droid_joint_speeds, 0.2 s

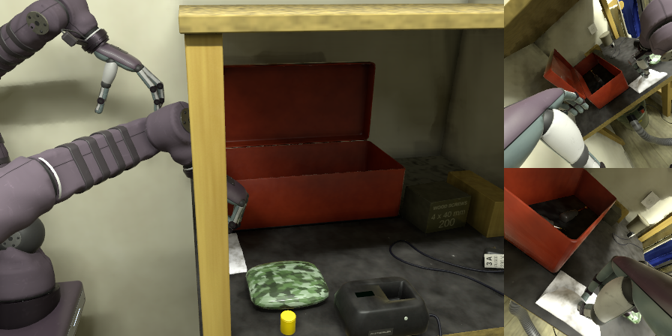R joints 23 23 71 100 -58 73 58, 553 -67 49, -15 0 -99, 99 2 -15, 0, tips 15 34 141, 15 47 142, 7 37 68, -9 36 59, -22 35 54. L joints -1 -20 33 91 -24 84 26, 365 197 254, 0 0 -100, -100 0 0, 114, tips 15 24 137, 21 -109 141, 4 -109 141, -13 -110 136, -28 -111 118. Torso joints 365. Camera 503 -799 493, 15 91 -38, 99 -16 0

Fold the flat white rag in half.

[-0.47, 0.60, -0.23, -0.79, 0.09, 0.71, -0.31, 1.00, 0.000, 0.000, 0.000, 0.000, 0.000, 0.000, 0.000, 0.000, 0.000, 0.000, 0.000, 0.000, 0.000, 0.000, 0.000, 0.00, 0.00, 0.00, 0.00, 0.00, 0.00, 0.00, 0.00, 0.000, 0.000, 0.000, 0.000, 0.000, 0.000, 0.000, 0.000, 0.000, 0.000, 0.000, 0.000, 0.000, 0.000, 0.000, 0.000]
